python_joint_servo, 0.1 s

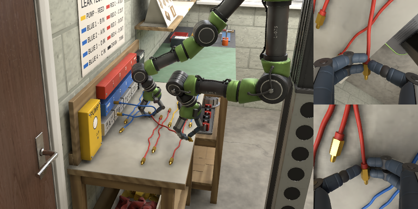R joints -12 31 32 -11 -98 -17, 532 -143 859, 5 3 -100, 85 52 6, 11, tips 0 -16 127, 12 11 131, -12 13 131. L joints -13 -13 101 22 -112 54, 317 151 922, 5 16 -99, -82 -56 -14, 3, tips 0 12 127, 12 -6 130, -12 -10 132. Torso joints 837. Base. Camera 184 1411 1614, 18 -90 -40, -98 -21 2
right.servo_j([-0.211, 0.535, 0.565, -0.196, -1.708, -0.299])
right.gripper.move(0.011)
right.move_thumb(0.000, -0.016, 0.127)
right.move_index(0.012, 0.011, 0.131)
right.move_middle(-0.012, 0.013, 0.131)
left.servo_j([-0.233, -0.235, 1.760, 0.378, -1.957, 0.946])
left.gripper.move(0.003)
left.move_thumb(0.000, 0.012, 0.127)
left.move_index(0.012, -0.006, 0.130)
left.move_middle(-0.012, -0.010, 0.132)
torso.move(0.837)
base.move(0.000, 0.000, 0.000)

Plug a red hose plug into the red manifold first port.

right.servo_j([-0.210, 0.516, 0.604, -0.195, -1.723, -0.304])
right.gripper.move(0.000)
right.move_thumb(0.000, -0.008, 0.124)
right.move_index(0.012, 0.004, 0.127)
right.move_middle(-0.012, 0.005, 0.127)
left.servo_j([-0.234, -0.236, 1.763, 0.379, -1.958, 0.947])
left.gripper.move(0.000)
left.move_thumb(0.000, 0.005, 0.124)
left.move_index(0.012, 0.002, 0.125)
left.move_middle(-0.012, -0.001, 0.126)
